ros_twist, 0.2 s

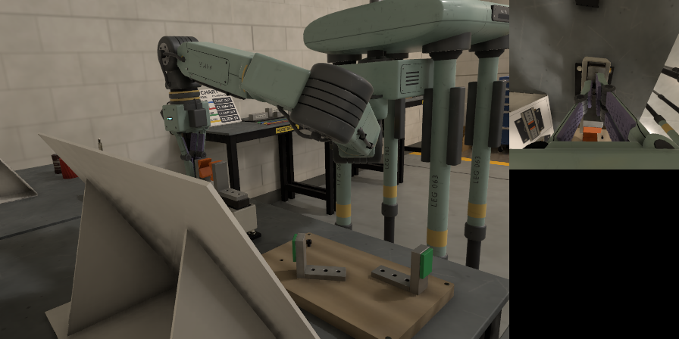R 574 -170 130, 0 0 -100, -99 -13 0, 4. Base. Camera 934 523 315, -59 -77 -24, -78 62 -7

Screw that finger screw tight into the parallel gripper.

twist: {linear: {x: -0.004, y: 0.001, z: 0.000}, angular: {x: 0.02, y: 0.04, z: -0.03}}
gripper: {position: 0.000}
cmd_vel: {linear: {x: 0.000, y: 0.000}, angular: {z: 0.00}}
